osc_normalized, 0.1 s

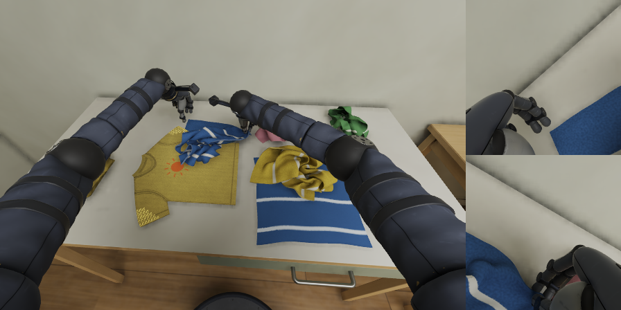R 717 -53 29, 0 -1 -100, 93 -36 0, 0, tips 18 43 122, 23 58 125, 5 55 124, -10 43 56, -22 42 51. L 775 185 63, 0 -1 -100, -99 16 0, 44, tips 15 -17 124, 24 -76 125, 6 -76 125, -10 -40 66, -21 -39 60. Base. Head 0 49. Camera 129 0 554, 66 0 -75, 0 -100 0

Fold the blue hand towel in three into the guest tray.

[0.014, -0.012, 0.002, 0.006, 0.002, 0.030, 1.00, 0.000, 0.000, 0.000, 0.000, 0.000, 0.000, 0.000, 0.000, 0.000, 0.000, 0.000, 0.000, 0.000, 0.000, 0.000, 0.003, -0.014, -0.021, 0.000, 0.002, -0.007, 0.09, 0.000, 0.000, 0.000, 0.000, 0.000, 0.000, 0.000, 0.000, 0.000, 0.000, 0.000, 0.000, 0.000, 0.000, 0.000, 0.000, 0.000, 0.000, 0.000, 0.000]
